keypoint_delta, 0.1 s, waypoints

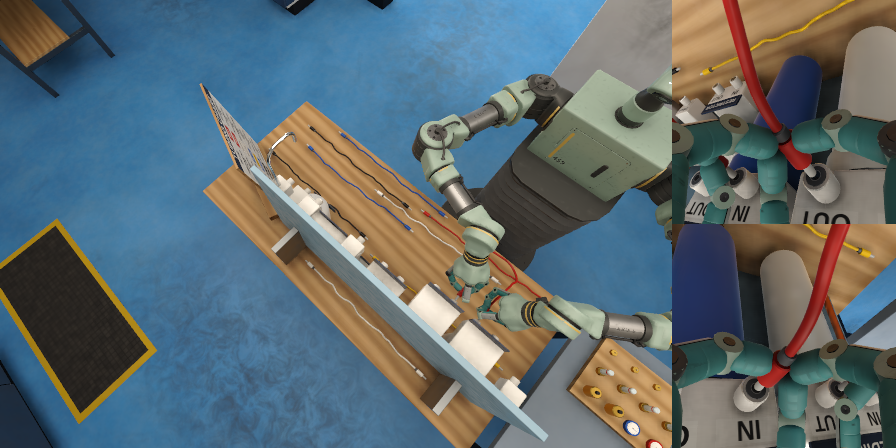R 315 993 126, 1 88 -48, 65 -37 -66, 9, tips 0 -16 133, 8 8 131, -5 9 130. L 368 994 81, -37 92 15, 67 37 -64, 8, tips 0 14 133, 9 -8 131, -3 -10 130. Base. Camera 1301, -5 94 33, 100 5 0

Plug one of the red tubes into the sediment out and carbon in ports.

R495500495506497495495504507t500511493i491492492m504491494 L495500495494497505506503495t500488493i490508492m504511494 B500500500
